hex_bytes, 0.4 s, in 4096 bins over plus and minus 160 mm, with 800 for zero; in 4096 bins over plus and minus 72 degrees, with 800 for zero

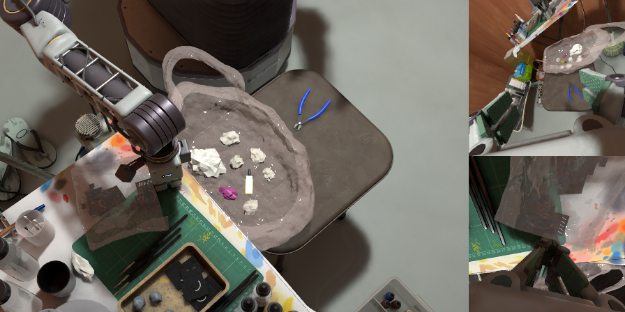R -124 996 395, -2 100 -1, -29 1 96, 0. L 246 922 848, -23 51 -83, -78 41 48, 112. Camera 1698, 1 91 41, 100 -1 0

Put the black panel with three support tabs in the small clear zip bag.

7648037F9800800800FFF801800801800800800000
